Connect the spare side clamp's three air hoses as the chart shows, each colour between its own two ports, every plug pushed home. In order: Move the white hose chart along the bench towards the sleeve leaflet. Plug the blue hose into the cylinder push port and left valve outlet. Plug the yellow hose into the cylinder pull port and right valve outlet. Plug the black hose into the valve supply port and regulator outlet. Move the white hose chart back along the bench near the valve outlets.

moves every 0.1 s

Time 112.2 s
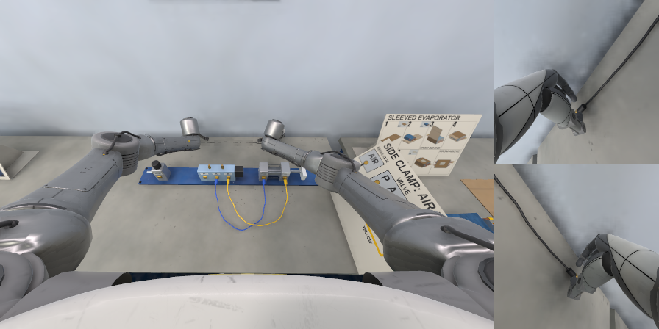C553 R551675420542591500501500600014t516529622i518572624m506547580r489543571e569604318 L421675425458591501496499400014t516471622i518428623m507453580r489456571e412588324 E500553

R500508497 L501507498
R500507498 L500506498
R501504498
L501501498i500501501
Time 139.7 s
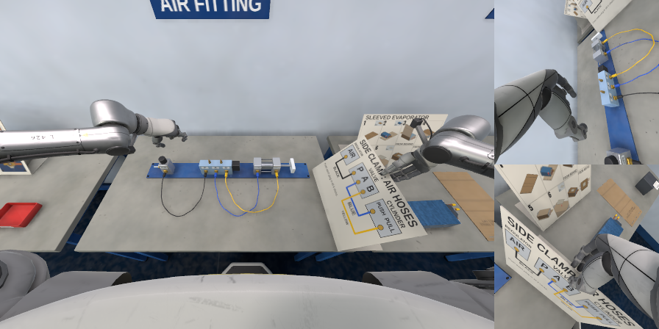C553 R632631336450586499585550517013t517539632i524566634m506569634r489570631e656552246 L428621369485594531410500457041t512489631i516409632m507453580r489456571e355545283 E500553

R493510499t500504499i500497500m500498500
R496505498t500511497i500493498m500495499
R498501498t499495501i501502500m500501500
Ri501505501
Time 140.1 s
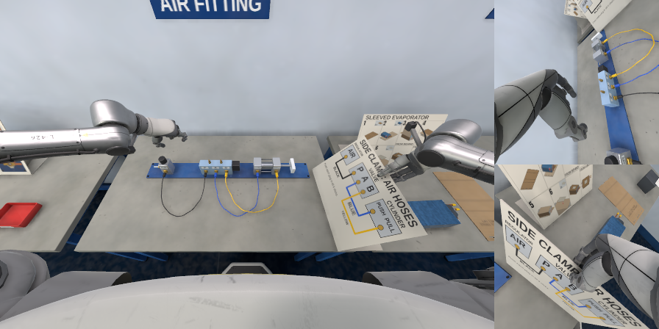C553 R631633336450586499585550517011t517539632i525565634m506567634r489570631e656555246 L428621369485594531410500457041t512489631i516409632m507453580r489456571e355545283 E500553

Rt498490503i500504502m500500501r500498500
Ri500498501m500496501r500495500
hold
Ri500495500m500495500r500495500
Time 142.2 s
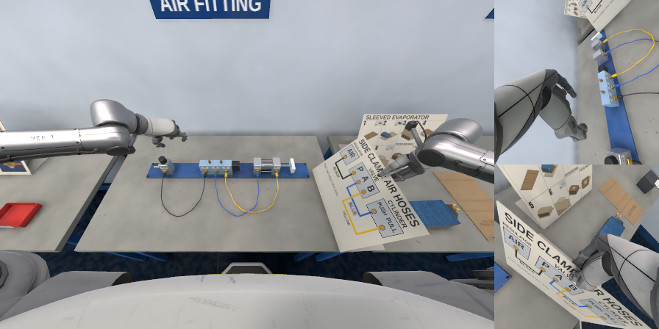C553 R631632336449586499585550517000t517542632i524556635m504554634r488552631e656554246 L428621369485594531410500457041t512489631i516409632m507453580r489456571e354545283 E500553

R499476499500500504500t503536480
R498471498499500505500t503536480
R496469499499500506500t503537480r500496498
R493470500500500506500t503537480m501488494
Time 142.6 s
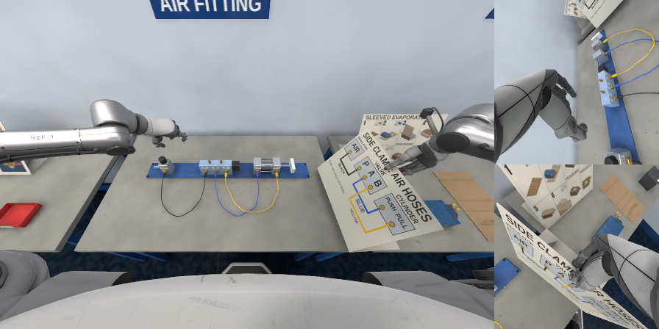C553 R629620336443582499581556517000t517542633i524556635m504553634r488551631e656545245 L428621369485594531410500457041t512489631i516409632m507453580r489456571e354545283 E500553

R488473501500496505500t503537480
R483476502500490503500t503537479m500489494r501496498
R478478503500486501500t503538479
R471479504500483500500t503538479
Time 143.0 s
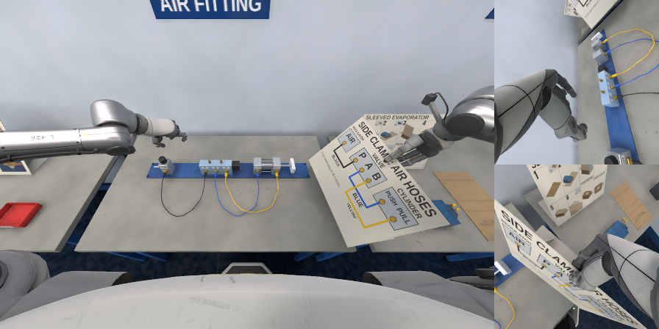C553 R621611337442581490576558529000t517541633i524555634m507554634r489551631e655542247 L428621369485594531410500457041t512489631i516409632m507453580r489456571e354545283 E500553

R465481505499481500500t503538479
R463483505499481501500t503538479
R460486505500482501500t503538479r500497499
R458488503500483501500t503538479
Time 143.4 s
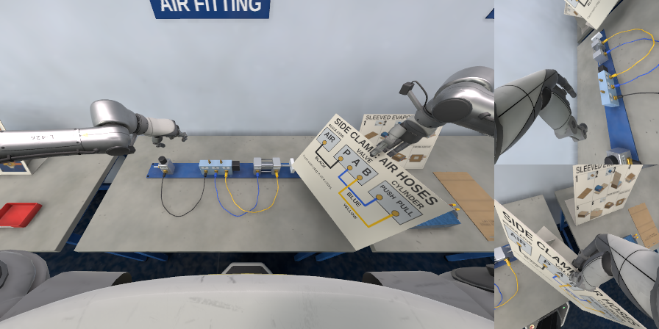C553 R605604339447581474565558549000t517541633i524555635m507554634r489551631e654550256 L428621369485594531410500457041t512489631i516409632m507453580r489456571e355545283 E500553

R455491502500484501500t503538479
R452495501500485501500t503538479m499488493r500496498
R450497501500485501500t503538479
R449498501500485501500t503538479
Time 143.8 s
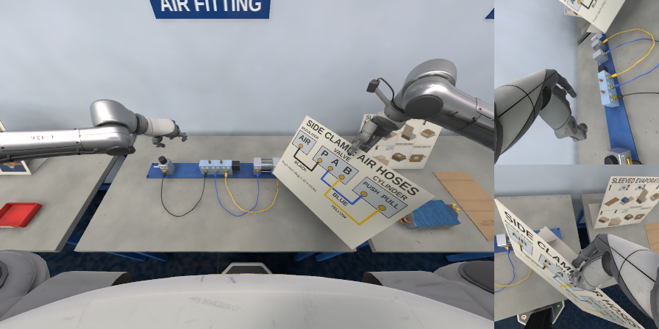C553 R585603340455581463552558563000t517541633i524556635m502553634r488550630e651559270 L428621369485594531410500457041t512489631i516409632m507453580r489456571e355545283 E500553

R449498500500486501500t503538479m503488493
R449498500499486501500t503538479
R449498500499485501500t502538479
R449498500500485501500t502538479m501489494e476502540
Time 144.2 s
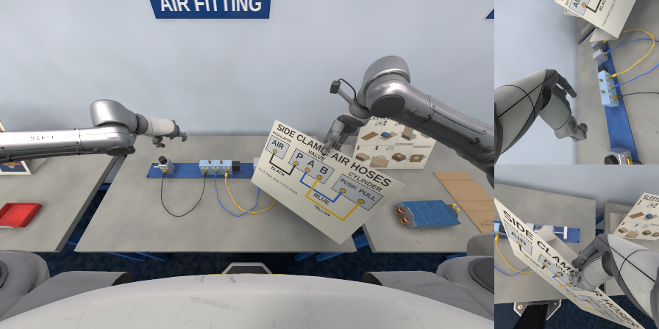C553 R563603340464581453537558572000t517541633i524555635m505553634r489551631e641568288 L428621369485594531410500457041t512489631i516409632m507453580r489456571e355545283 E500553

R450499500500486501500t502538479e475499538
R451498500500486501500t502538479e470498539
R450498500500486501500t502538479m503488493e467496539
R450498500500486501500t502538479m503488493e465499537
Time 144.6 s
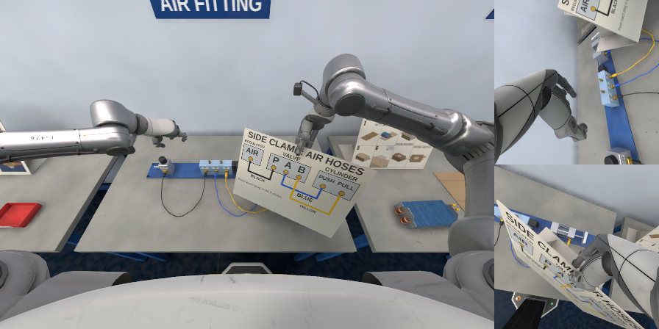C553 R541603341475581446520558579000t517541633i524556635m503553634r489550630e629566305 L428621369485594531410500457041t512489631i516409632m507453580r489456571e355545283 E500553

R462498499500489501500t502538479r500498499
R482498499t501538479
R498499499500499501500t501538479m501489494
Rt501538479r501496498
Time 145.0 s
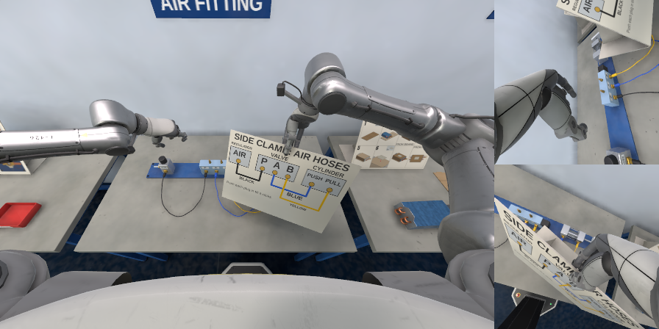C553 R534603341479581445514558580000t517541633i524555635m506553634r488551631e622566312 L428621368486594531410500457041t512489631i516409632m507453580r489456571e355545282 E500553

R503498498t501538479
Rt501538479m499489494
Rt501538479r500497499
Rt501538479
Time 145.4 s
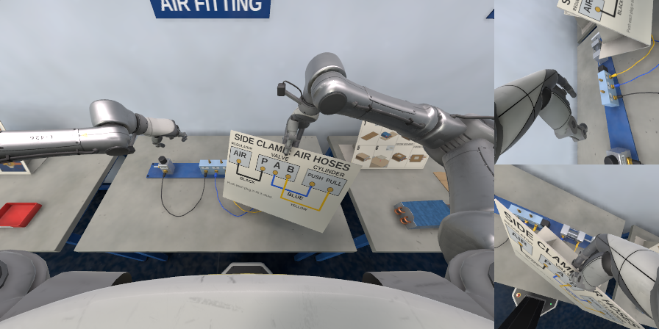C553 R534602341479581445514558580000t517541633i524556635m504553634r489551631e622566312 L428621369486594531410500457041t512489631i516409632m507453580r489456571e355545283 E500553

Rt501538479m501488493
R502498498t501538479
Rt501538479
Rt501538479m498490494r500496498
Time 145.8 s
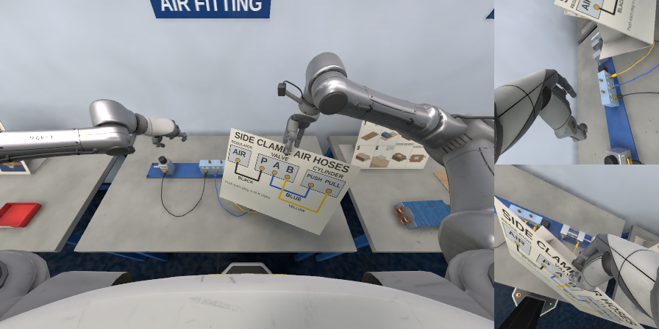C553 R534602341479581445514558580000t517541633i524555634m508554634r489551631e622566312 L428621369486594531410500457041t512489631i516409632m507453580r489456571e355545283 E500553

R497499499499499500500t501538479m498490494
R479499500499494500500t501538479m499489494
R459498500500488500500t500538479m501488493e467491527
R450499499500486500500t500538479m499489494r500498499e460488530
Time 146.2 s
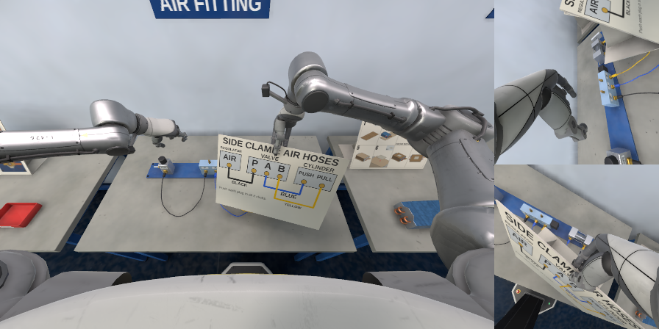C553 R523603341486580442504559581000t517541633i524555634m505553634r489550631e614565318 L428621369485594531410500457041t512489631i516409632m507453580r489456571e354545283 E500553

R449499499500486501500t500538479
R450501498500488501500t500538479m501488493
R451503498500492501500t500538479m502487492
R452506497500495501500t500538479i495476486m501488493
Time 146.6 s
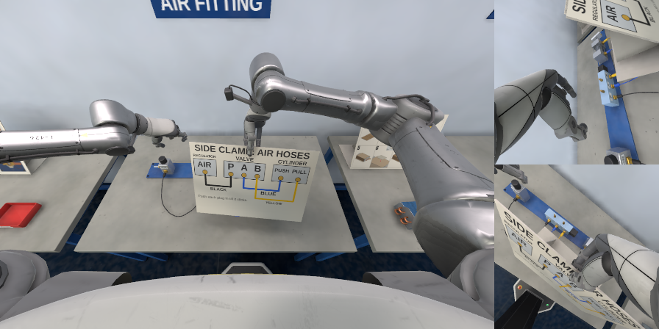C553 R501604341495580440492559580000t517541633i524555634m508553634r489551631e595565329 L428621368486594531410500457041t512489631i516409632m507453580r489456571e355545282 E500553

R453508496500497501500t500538479i495476487m499490495
R453508496t500538479i495477487m497491495
R453509496501499500500t500538479r500495498
R454510497501498500500t500538479m497490494
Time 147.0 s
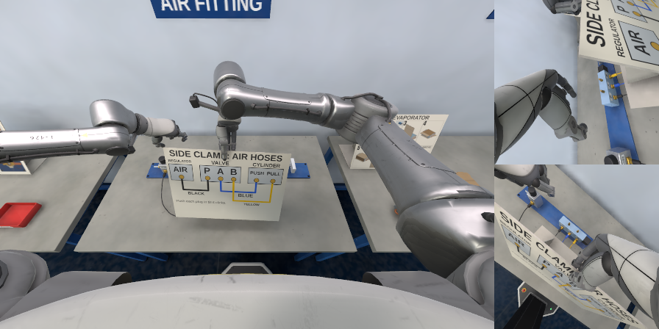C553 R481608340498580440489559580000t517541633i525555634m505553634r488551631e575567334 L428621368486594531410500457041t512489631i516409632m507453580r489456571e355545282 E500553

R457512496500498501500t500538479m500488493
R466513497t500538479m501488493
R475514497t500538479
R483515498501500501500t500538479m499489494
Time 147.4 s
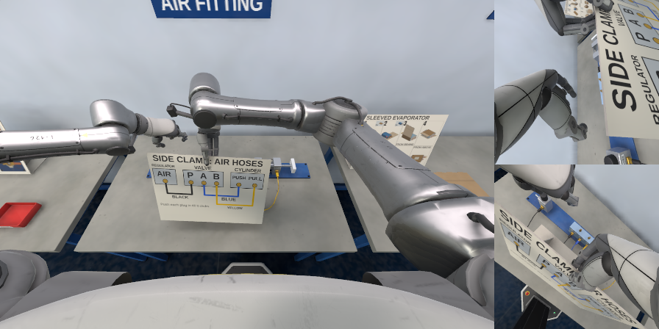C553 R467615340498580440487559580000t517541633i525555634m506553634r488551631e561569335 L429621368486594531410500457041t512489631i516409632m507453580r489456571e356545283 E500553

R488516499t500538479
R490517499t500538479
R492519498t500538479m498490494r501496498
R493520499t499538479
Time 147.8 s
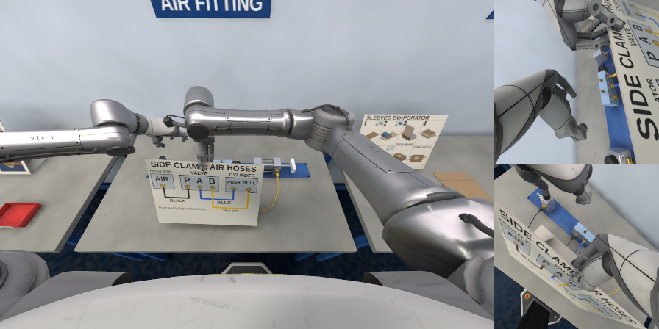C553 R462623340498580441487559580000t517541633i525555634m504553634r489551631e556574334 L429621368486594531410500457041t512489631i516409632m507453580r489456571e356545283 E500553

R494519499t499538479m499489494
R497515499501500500500t499538479m502487493
R499511498503500500500t499538479m503487492
R500509498504500500500t499538479m502488493
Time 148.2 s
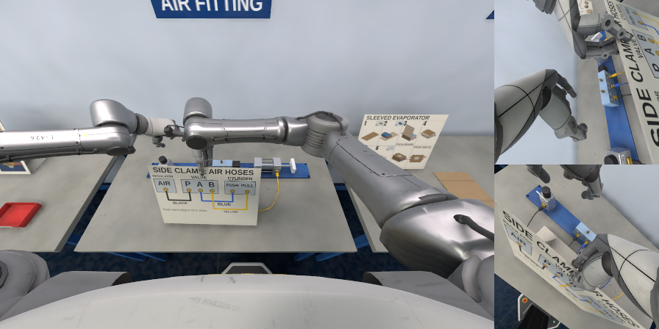C553 R460630340498582443487556582000t517541633i525555634m506552634r489550631e554578332 L429621368486594531410500457041t512489631i516409632m507453580r489456571e356545283 E500553

R501507498504500501500t499538479m500490494
R502504498503500501500t499538479m500491495
Rt499539479m499492496r500498499
Rt499539479i495477487
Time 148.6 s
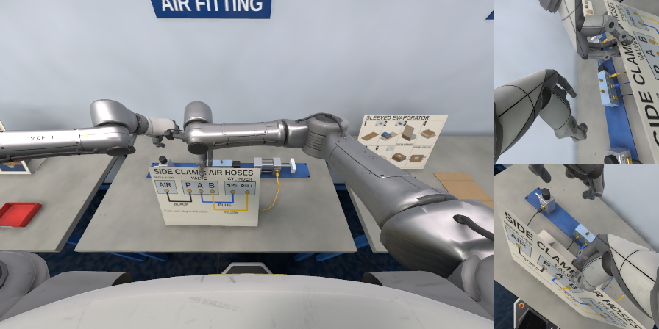C553 R460631340498584446487553584000t517541633i525555634m508553634r489550631e554579332 L429621369486594531410500457041t512489631i516409632m507453580r489456571e356545283 E500553

Rt499539479m497492496
Rt499538479m498491496
Rt499538479m499490495
R502498499t499538479m500489494
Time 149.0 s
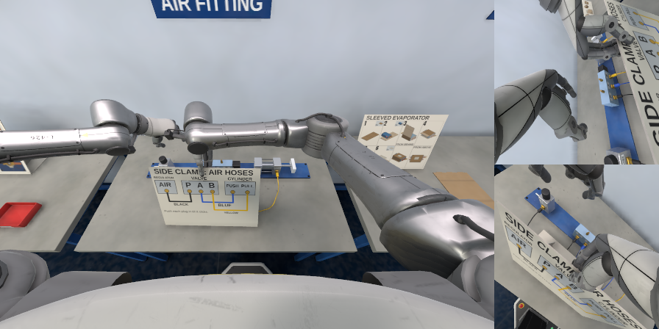C553 R460631340498584446487553584000t517541633i524555634m505552634r489550631e554579332 L429621369486594531410500457041t512489631i516409632m507453580r489456571e356545283 E500553

Rt499538479m501489493
Rt499538479m500490494
Rt499538479m499491495
Rt499538479
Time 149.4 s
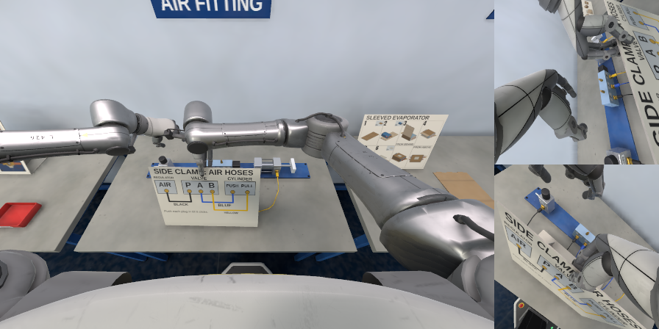C553 R460631340498584446487553584000t517541633i524555634m508553634r489550631e554578332 L429621369486594531410500457041t512489631i516409632m507453580r489456571e356545283 E500553

Rt499538479m497492496
Rt499538479m498491495
Rt499538479
Rt499538479m499490494
Rt498529487i497482491m499493496r500498499
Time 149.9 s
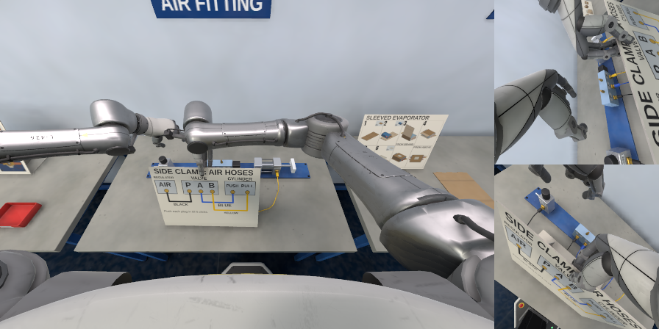C553 R460631340498584446487553583000t517541633i524555634m507553634r489550631e554578332 L429621369486594531410500457041t512489631i516409632m507453580r489456571e356545283 E500553

R502501498t499511497i499494498m500497499r500499500
R502502498t500499500i501500500m501500500r500501500
Ri501501500m500501500
Rt500500499m500502500r500502500
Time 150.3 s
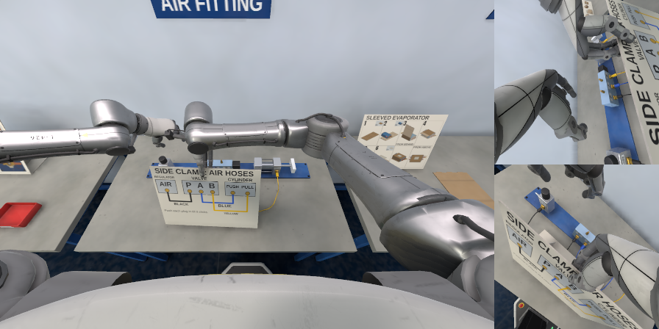C553 R460631340498584446487553583001t517538633i524556635m507553634r489551631e554579332 L429621369486594531410500457041t512489631i516409632m507453580r489456571e355545283 E500553

Rt500501499i500501500m500502500r500502500
Rt500499499i500503500m500503500r500503500
Rt499495500i500509500m500509501r500509500
Rt498490501i500513500m500514501r500512500
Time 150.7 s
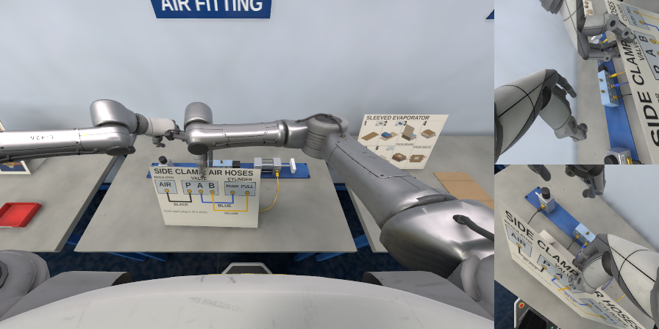C553 R460632340498584446487554583007t516536633i524560635m507558634r489555631e554579332 L429621369486594531410500457041t512489631i516409632m507453580r489456571e356545283 E500553

Rt498488501i501514500m500515501r500514500
Rt498490501i501511501m500513501r500516501
Rt499495500m500508500r500512501
Rt500500501
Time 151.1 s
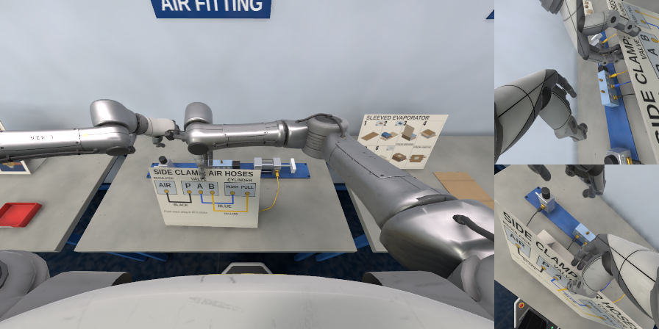C553 R460632340498584446487554583035t514524634i525575636m507575636r489574631e554579332 L429621369486594531410500457041t512489631i516409632m507453580r489456571e356545283 E500553

Rt500501500r500503500
hold
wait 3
R502498500
R502495502
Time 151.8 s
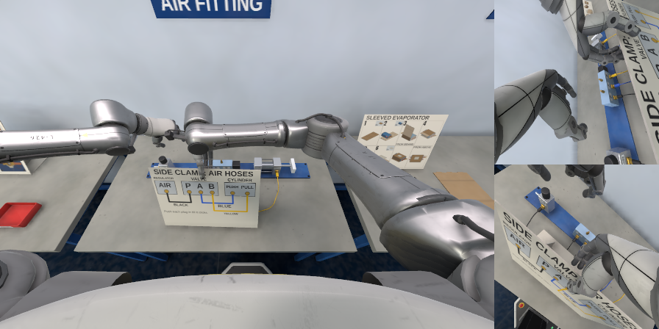C553 R460632340498584446487554583035t514525634i525576636m507576635r489577631e554579332 L429621369486594531410500457041t512489631i516409632m507453580r489456571e356545283 E500553

R501491504
R501484507
R501478509t500498500i500502500m500502500r500502500
R501474506t499495500i500506500m500505500r500505500
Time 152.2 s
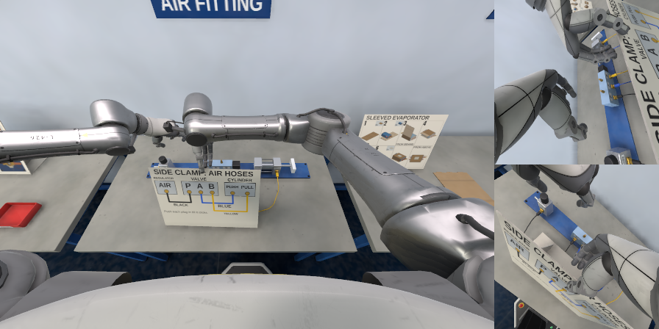C553 R460625343498584446487554583036t514525634i525576636m507577635r489577631e554575333 L429621369486594531410500457041t512489631i516409632m507453580r489456571e356545283 E500553

R502471501t499492500i500509500m500508500r500508500
R502466494t498490500i500510500m500510500r500510500
R501465489t498489500i500511500m500511500r500511500
R501471490500500499500t498489500i500511500m500511500r500511500
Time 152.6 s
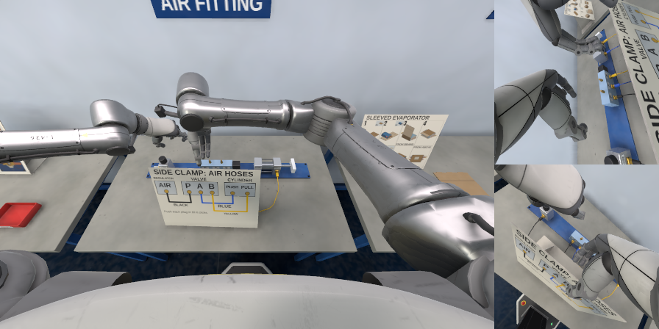C553 R460612342498584446487553584058t513514634i525588636m507588635r489589632e554568335 L429621368486594531410500457041t512489631i516409632m507453580r489456571e356545283 E500553

R501478492t499491500i500508500m500509500r500509500
R501489495t499495500r500505500
R501496498500500500500
hold
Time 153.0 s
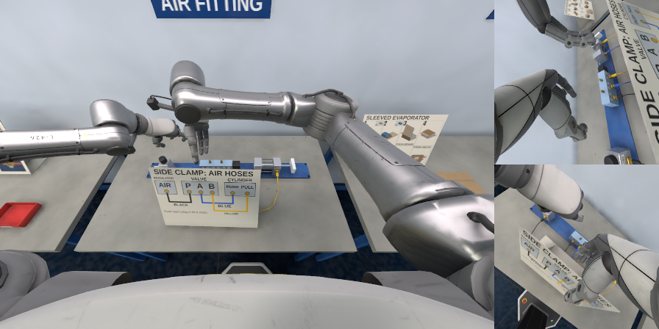C553 R460606340498584446487553584075t511505634i525596636m507597635r489597632e553565336 L429621369486594531410500457041t512489631i516409632m507453580r489456571e356545283 E500553

hold
hold
hold
R502499499
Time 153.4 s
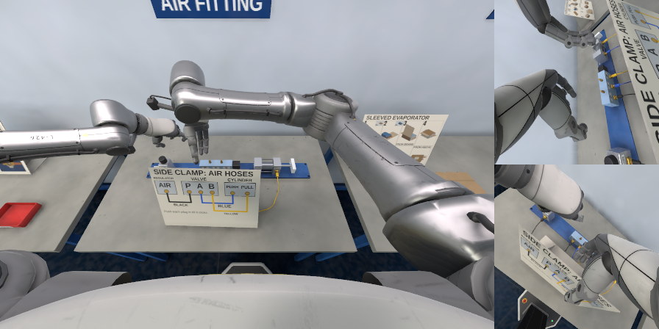C553 R460606340498584446487553584075t511505634i525596636m507597635r489597632e553565336 L429621368486594531410500457041t512489631i516409632m507453580r489456571e356545283 E500553

hold
hold
hold
hold
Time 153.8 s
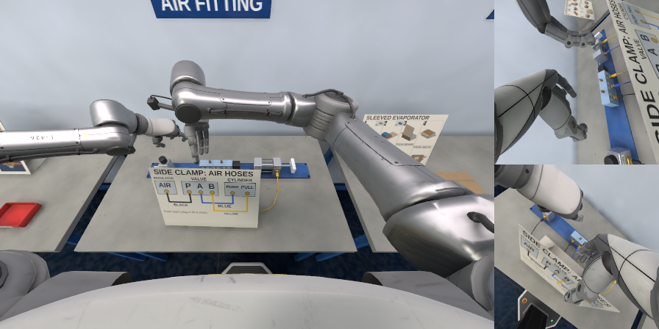C553 R460606340498584446487553584075t511505634i525596636m507597635r489597632e553565336 L429621368486594531410500457041t512489631i516409632m507453580r489456571e356545283 E500553

done
